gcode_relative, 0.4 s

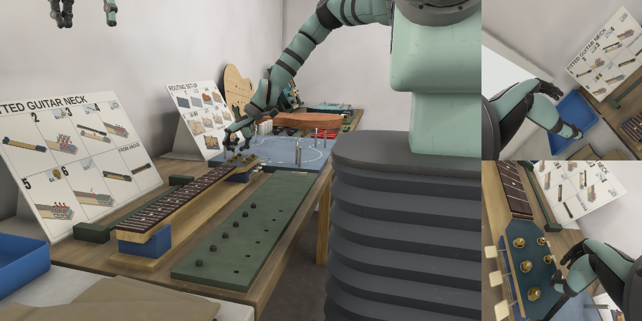R 487 -351 63, 0 0 -100, 86 51 0, 6, tips 15 26 91, 15 53 91, 5 37 62. L 501 254 389, 0 0 -100, -100 0 0, 70, tips 12 2 105, 18 -80 105, 3 -81 105. Base. Camera 77 774 329, 32 -92 -24, -94 -33 0

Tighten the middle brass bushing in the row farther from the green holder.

T1 G91 G1 X0.2 Y7.1 Z0.3 A-0.1 B-0.1 C15.4 S5.6
